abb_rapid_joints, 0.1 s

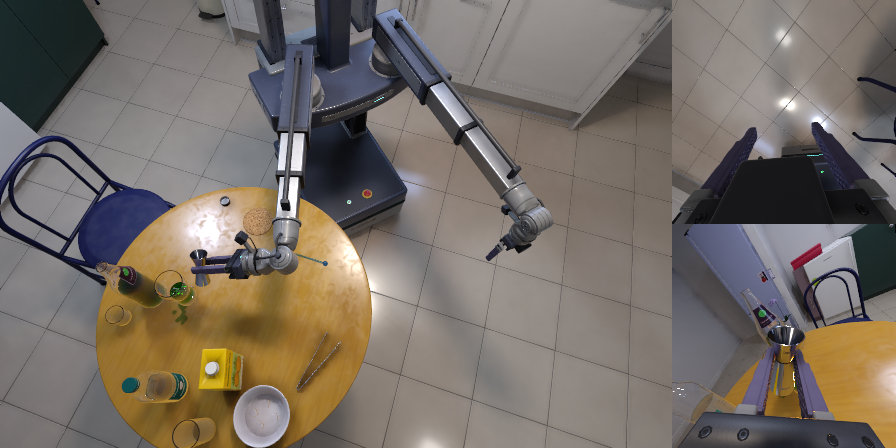R joints 28 117 103 -75 -90 -54, 489 -668 940, -45 -85 -26, -64 51 -57, 27. L joints 0 157 186 0 -90 0, 793 170 763, 0 0 -100, 0 -100 0, 80. Torso joints 512. Camera 932 -490 1944, -36 18 -92, 45 89 0
T_ROB_R: MoveAbsJ [28.3,116.5,103.1,-75.1,-89.5,-53.7], vmax, fine, tool0;
T_ROB_R: g_MoveTo 26.6;
T_ROB_L: MoveAbsJ [0.0,156.6,185.7,-0.1,-90.0,0.0], vmax, fine, tool0;
T_ROB_L: g_MoveTo 80.0;
Set_torso [512.0];

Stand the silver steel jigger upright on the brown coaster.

T_ROB_R: MoveAbsJ [26.7,107.4,94.1,-75.0,-92.3,-61.3], vmax, fine, tool0;
T_ROB_R: g_MoveTo 22.1;
